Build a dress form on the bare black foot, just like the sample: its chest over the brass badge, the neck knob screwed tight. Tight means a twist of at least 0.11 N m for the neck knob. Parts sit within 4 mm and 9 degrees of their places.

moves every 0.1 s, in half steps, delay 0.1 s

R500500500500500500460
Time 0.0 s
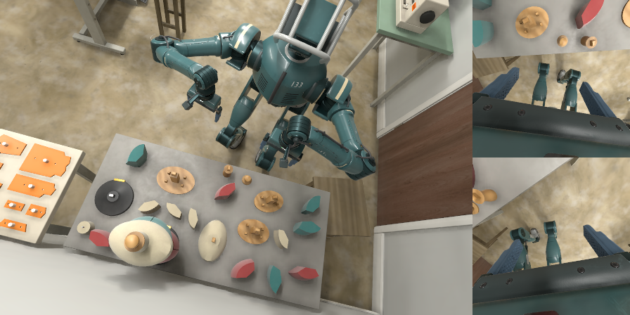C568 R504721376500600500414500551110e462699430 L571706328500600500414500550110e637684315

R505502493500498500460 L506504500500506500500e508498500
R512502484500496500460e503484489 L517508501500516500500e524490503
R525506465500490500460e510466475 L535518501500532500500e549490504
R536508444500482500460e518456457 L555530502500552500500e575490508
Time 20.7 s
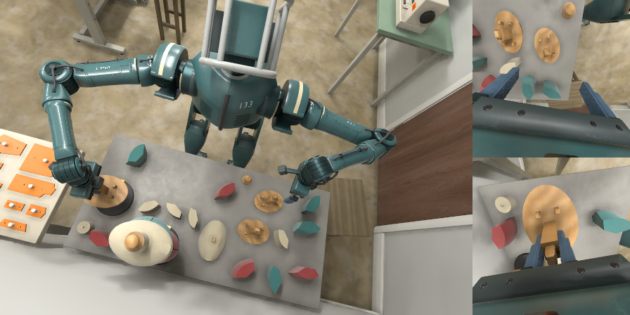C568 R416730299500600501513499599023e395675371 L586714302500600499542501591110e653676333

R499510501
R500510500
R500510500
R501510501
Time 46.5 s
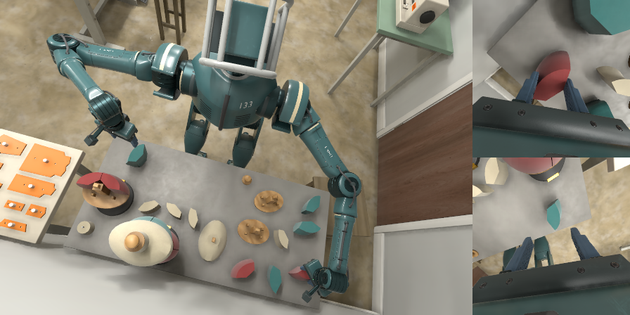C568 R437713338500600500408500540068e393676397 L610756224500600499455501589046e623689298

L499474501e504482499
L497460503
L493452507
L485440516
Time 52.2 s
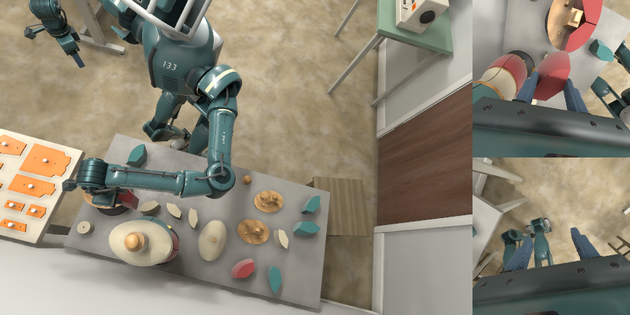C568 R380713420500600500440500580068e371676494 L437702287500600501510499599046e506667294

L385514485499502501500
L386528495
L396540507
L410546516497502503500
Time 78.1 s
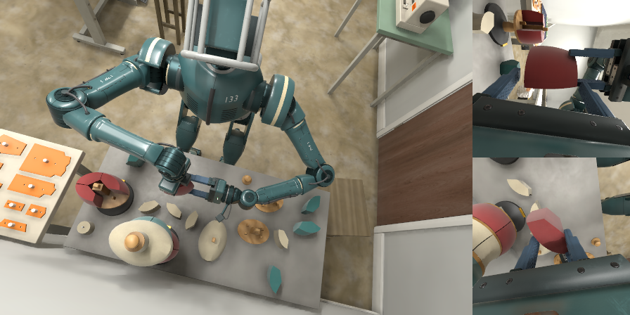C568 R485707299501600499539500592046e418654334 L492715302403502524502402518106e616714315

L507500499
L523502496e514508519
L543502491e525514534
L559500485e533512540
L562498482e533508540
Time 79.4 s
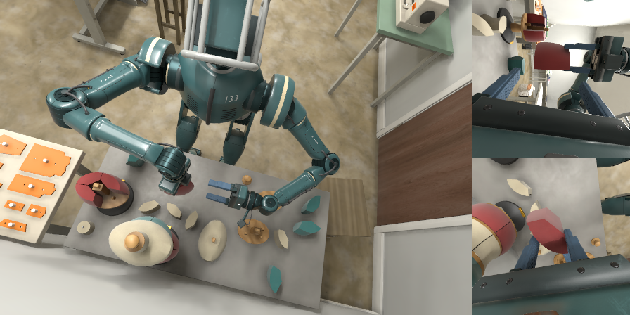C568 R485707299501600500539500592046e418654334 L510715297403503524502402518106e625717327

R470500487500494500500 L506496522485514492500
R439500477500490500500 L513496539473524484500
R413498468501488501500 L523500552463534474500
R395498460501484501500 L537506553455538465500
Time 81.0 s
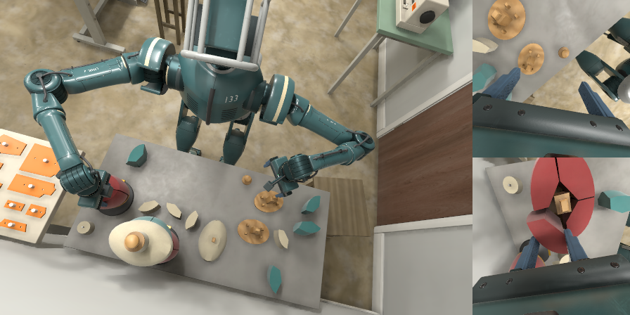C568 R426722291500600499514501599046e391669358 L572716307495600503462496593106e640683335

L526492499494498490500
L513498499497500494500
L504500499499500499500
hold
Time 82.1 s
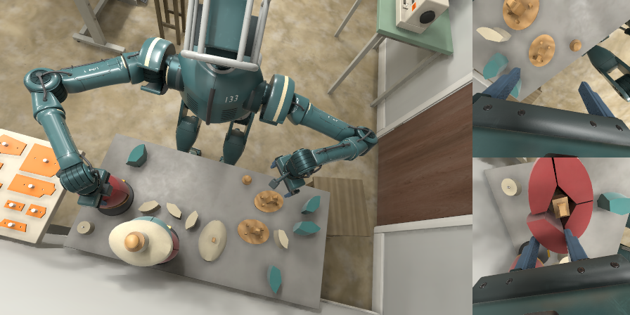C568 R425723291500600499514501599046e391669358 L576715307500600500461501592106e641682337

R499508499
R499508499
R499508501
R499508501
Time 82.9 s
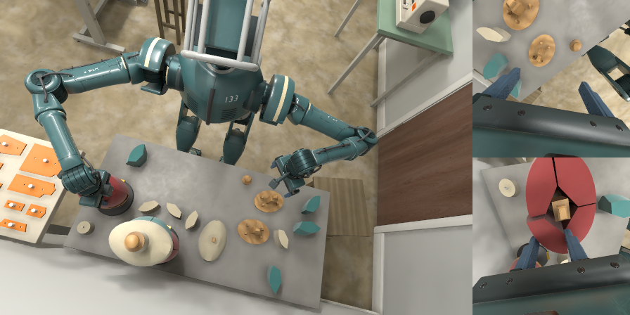C568 R425726291499600500513500599046e391671358 L576715307500600500461500592106e641682337

hold
hold
hold
hold
R500488500
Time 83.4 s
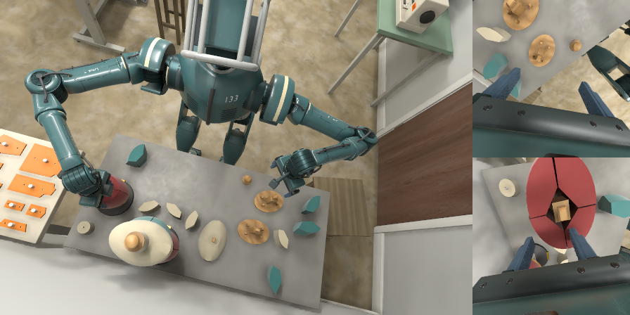C568 R425726291499600500513500599063e391671358 L576715307500600500461500592106e641682337

R503474500500500500489e503482500
R508464500500502500500
R518464502500504500500
R539482505500508500500
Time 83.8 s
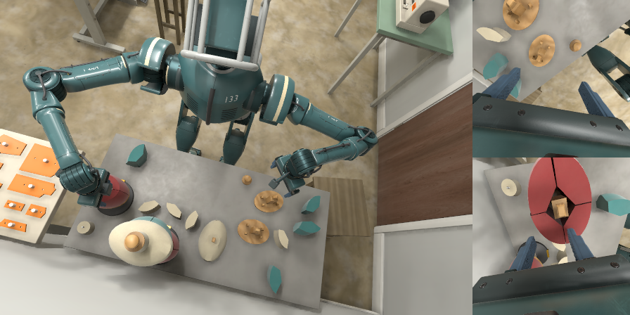C568 R426720292499600500514500599052e392667358 L576715307500600500461501592106e641682337

R559510509500510500500
R570546510500512500500
R573574510500514500500
R559578509501512499500
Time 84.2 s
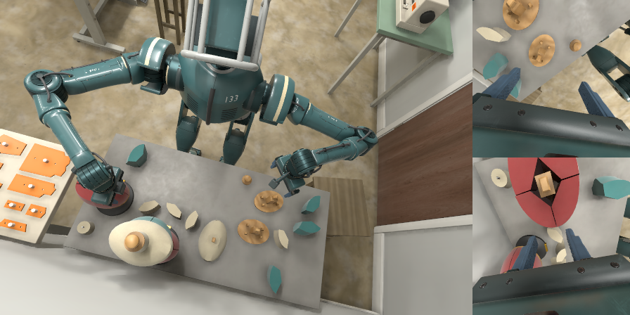C568 R439725294499600500522500598052e395669352 L576715307500600500461500592106e641682337

R545570508500508497500
R527550506499506499500
R514530504
R507514502
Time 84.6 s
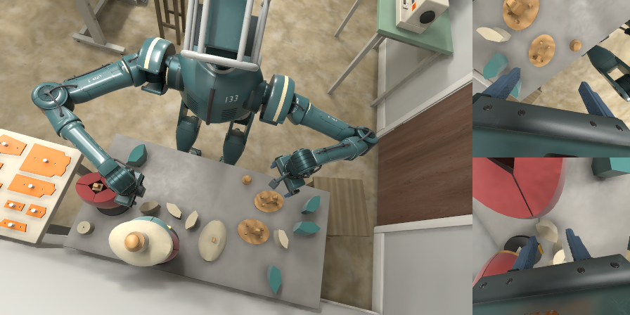C568 R447737295500600500528500596052e396673349 L576715307500600500461500592106e641682337

hold
R500500500
hold
R500498500e503494497
R500490500e501482499 L500490500e500486500
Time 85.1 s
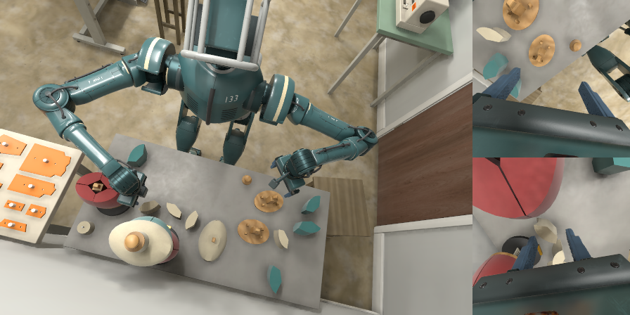C568 R448739295500600500528500596052e396674349 L576715307500600500461500592106e641682337

R500474500e501470499 L500474500e500470500
R500460500e500460500 L499458501e500458500
R500452500e500454500 L499452501e499454499
R500452500e500454500 L500454500e500454500
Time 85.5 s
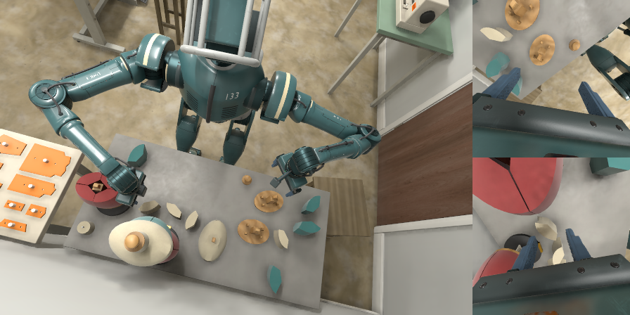C568 R448732295500600500528500596052e397665349 L575708307500600499461501592106e641674337

R500462500e500458500 L500462500e501458501
R500476500e500472500 L500476500e501472501
hold
hold
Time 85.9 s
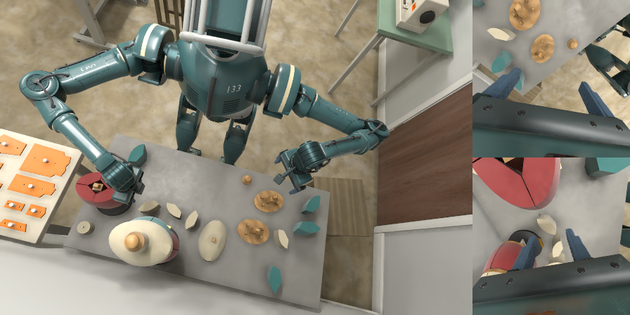C568 R448726295500600500528500596052e397659349 L575701307500600500461500592106e641668337

hold
hold
hold
hold
B499504503
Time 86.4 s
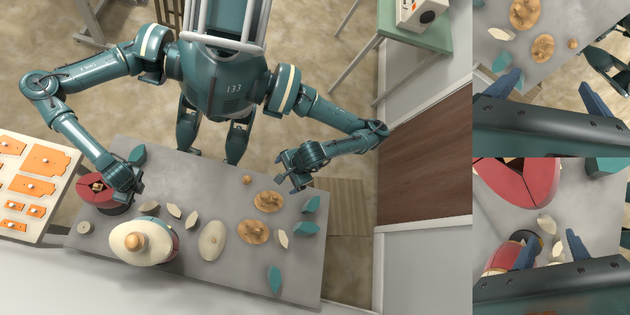C568 R448725295500600500528500596052e397659349 L575701307500600500461500592106e641668337

B497510507
B496516511
B494520514
B493524518
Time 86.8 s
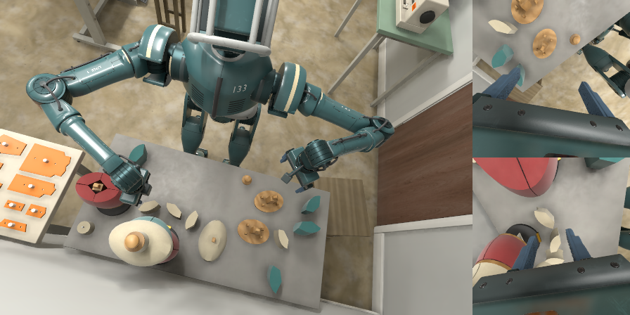C568 R455725294500600500526500597052e401659347 L583701308500600500459501591106e646668339

B492528521
B492532523
B491534524
B490535525
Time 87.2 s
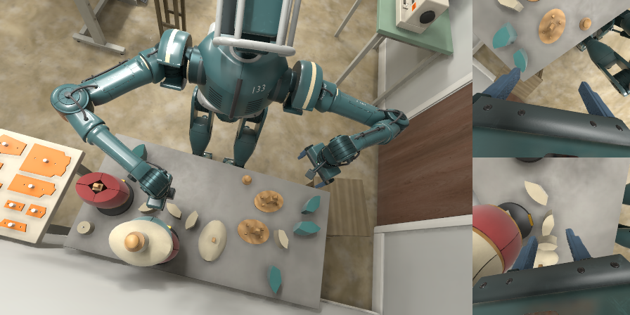C568 R475725290500600500519500598052e417659340 L601701313500600500453501588106e661668348

B490536525
B490536526
B490535525
L500500500 B491533524
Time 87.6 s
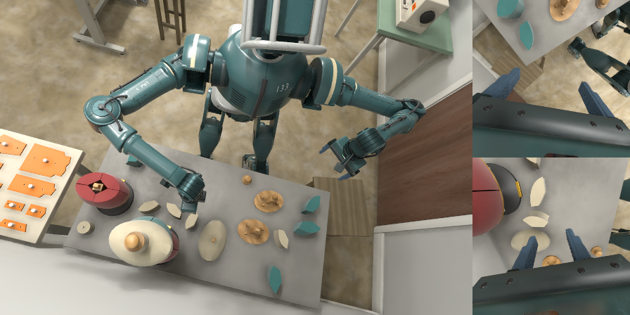C568 R500725288500600500511500599052e437659333 L624701321500600500446500584106e681668360

B492531522
B492528520
B493523517
B495519514
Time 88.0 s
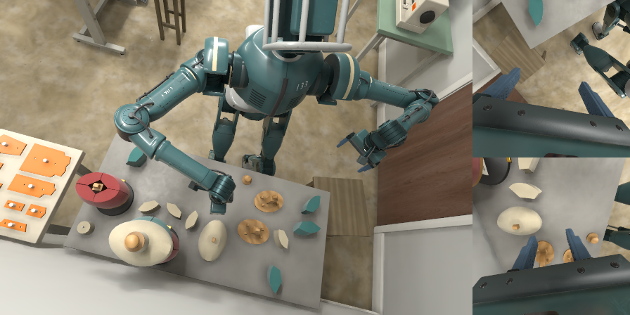C568 R522725288500600500504500600052e459659328 L643701329500600500441500580106e700668374

B496514510
B498509506
B499504503
hold
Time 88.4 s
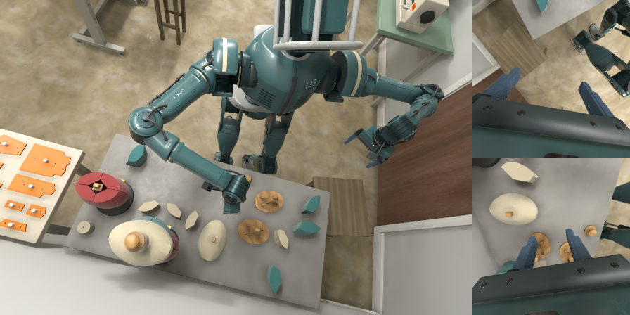C568 R529725288500600500502500600052e465659327 L649701332500600500439500579106e704668378

hold
hold
hold
R513500491500502500500
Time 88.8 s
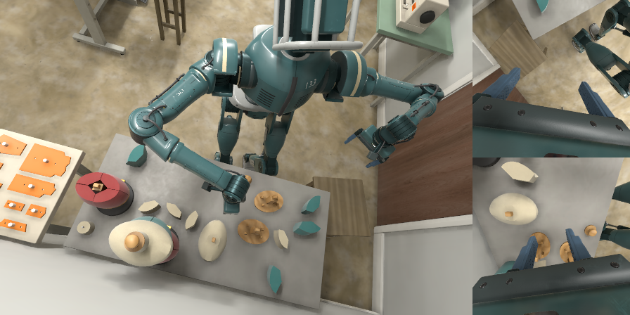C568 R529725288500600500502500600052e465659327 L649701332500600500439500579106e705668378

R531502478500506500500
R559506461500512500500
R580512445500516500500
R593518436500518500500
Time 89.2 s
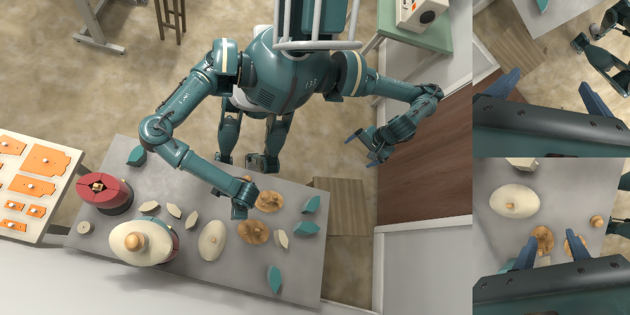C568 R538726282500600500509500600052e472660322 L649701332500600500439501579106e705668378

R596524433499518499500
R587538441499516499500
R572552452497514500500
R546562470497508500500
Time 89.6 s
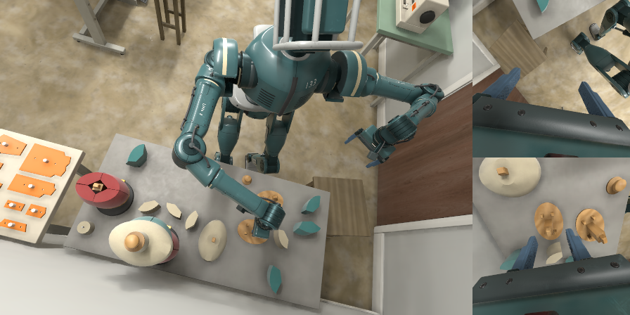C568 R557733269500600501521499598052e494665312 L649701332500600500439501579106e705668378

R522566483499504499500
R506554492
R502536496
R500518500499500501500
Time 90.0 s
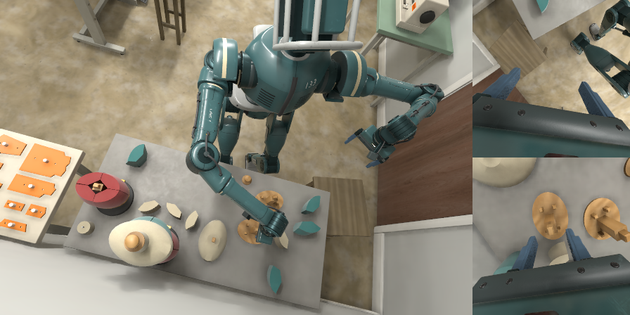C568 R562746266501600500524499597052e504673311 L649701332500600500439501579106e705668378

R500506500
hold
hold
R500514500
R500532500
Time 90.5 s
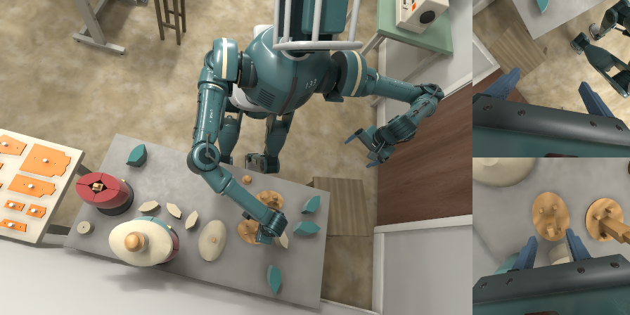C568 R562747266500600500524500597052e505674311 L649701332500600500439500579106e705668378

R500546500
R500554500
R499554499
R501550499
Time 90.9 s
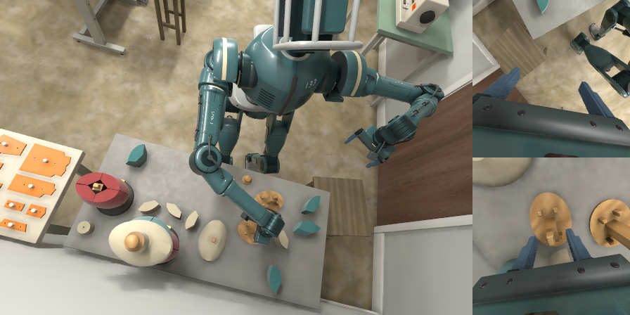C568 R562758266500600500524500597052e507680311 L649701332500600500439500579106e705668378

R500538500
R500524500
hold
R500502500
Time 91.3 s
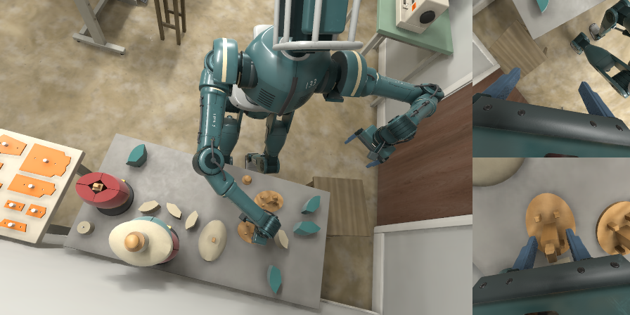C568 R562764266500600500524500597052e509683312 L649701332500600500439500579106e705668378

R500500500500502500460
R500500500500502500460
R500500500500500500460
hold
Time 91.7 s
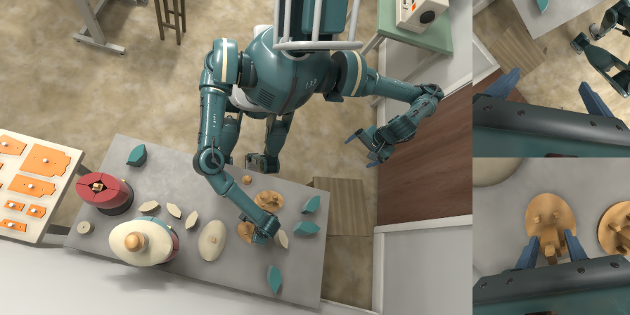C568 R562765266500600500525500597037e509684312 L649701332500600500439500579106e705668378

hold
hold
hold
hold
R501484499
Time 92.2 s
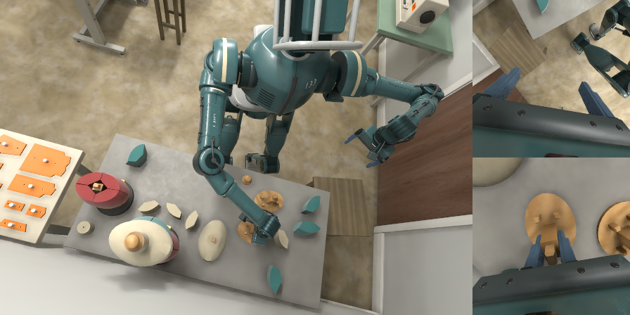C568 R562765266500600500525500597024e509684312 L649701332500600500439500579106e705668378

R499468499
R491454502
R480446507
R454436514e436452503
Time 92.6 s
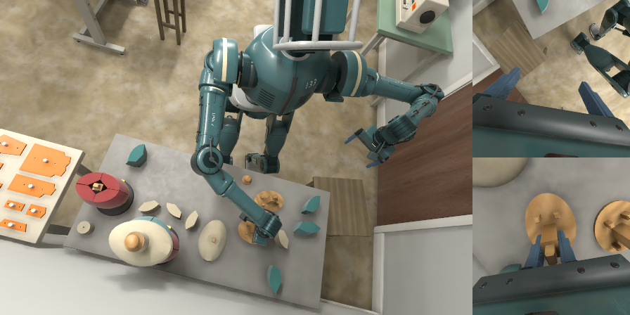C568 R561757266500600500525500597023e504678311 L649701332500600500439500579106e705668378

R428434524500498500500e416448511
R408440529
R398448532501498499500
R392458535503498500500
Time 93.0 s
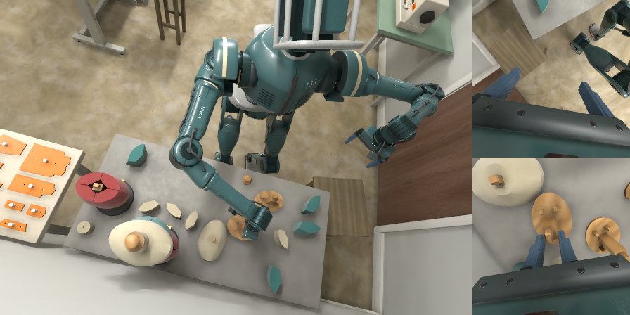C568 R547745270500600499524501597025e489670314 L649701332500600500439500579106e705667379

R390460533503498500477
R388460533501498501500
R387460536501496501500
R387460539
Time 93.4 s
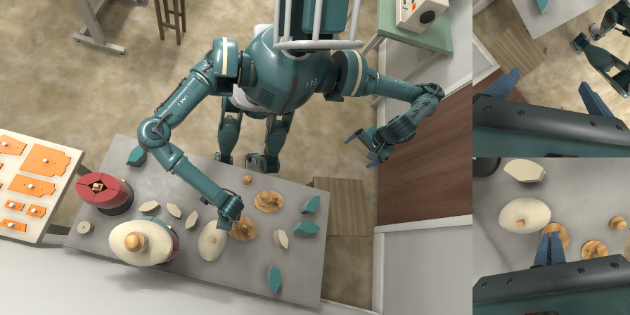C568 R523736277500600499522501597000e467664325 L649701332500600500439500579106e705668379

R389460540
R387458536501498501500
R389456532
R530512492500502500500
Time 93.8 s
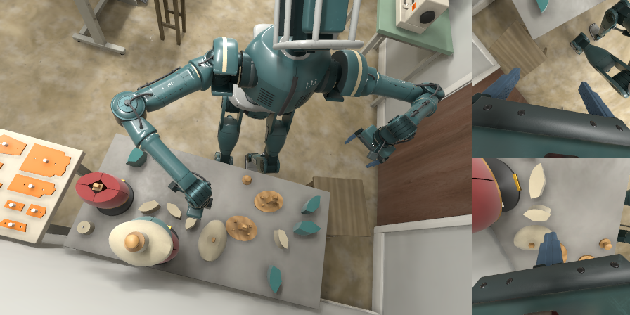C568 R499727285500600499520501598000e451662342 L649701332500600500439500579106e705668379

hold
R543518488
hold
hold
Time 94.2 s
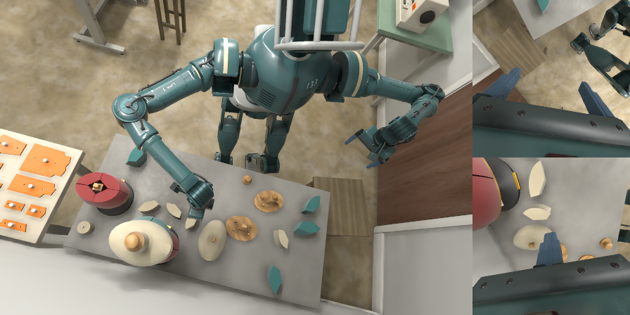C568 R503728284500600500521500598000e452663339 L649702332500600500439500579106e705668378

R516502494500500500540
R535502488500500500540
R558502481500502500540e535492461
R580502472500506500540 Le500500500
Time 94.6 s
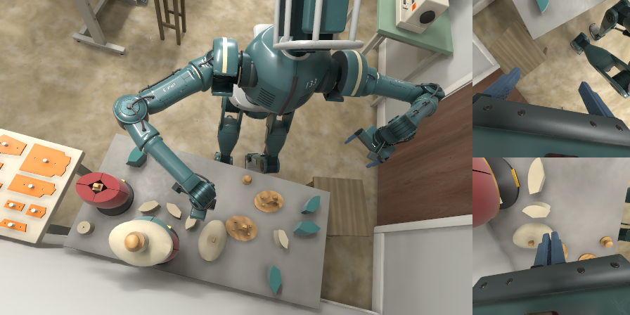C568 R507728283500600499522501598012e457662334 L649701332500600500439501579106e705668378

R600504467500506500536
R611506465500506500500
R611514465500506500500
R608520465500506500500
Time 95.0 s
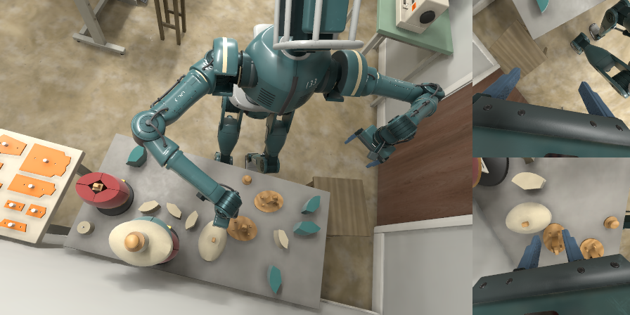C568 R529729276500600500526500597048e474662320 L649701332500600500439501579106e705668378

R591534470499506499500
R568548477499504499500
R539558487
R522562494
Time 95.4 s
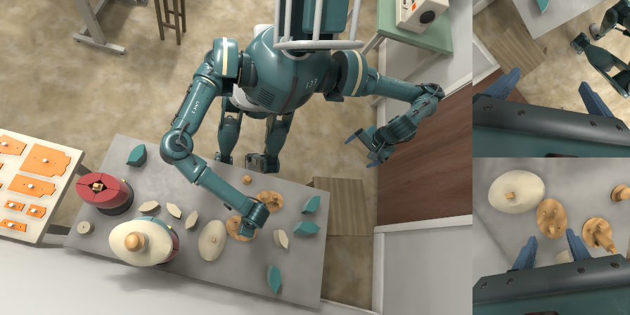C568 R547738270500600500530500596052e489668314 L649701332500600500439501579106e705668378

R509548498
R501532499
R500514500
hold
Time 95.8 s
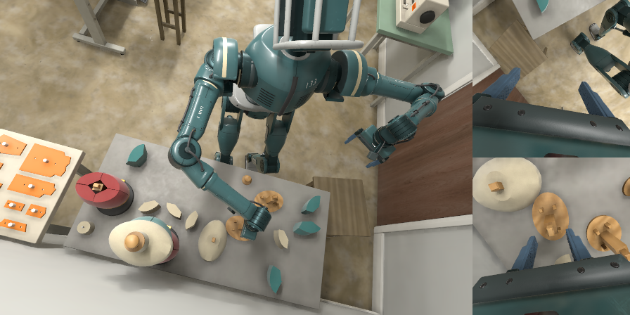C568 R549746270500600500530500596052e491672313 L649701332500600500439501579106e705668379

hold
R499514499
R500532497
R501548501
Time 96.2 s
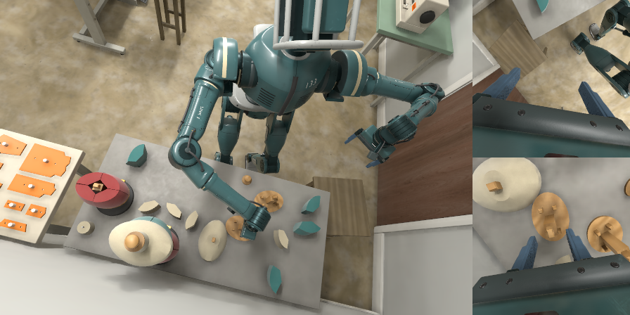C568 R549748269500600500530500596052e491673313 L649701332500600500439501579106e705668379

R501556501
R500556500
R501550499
R501534499
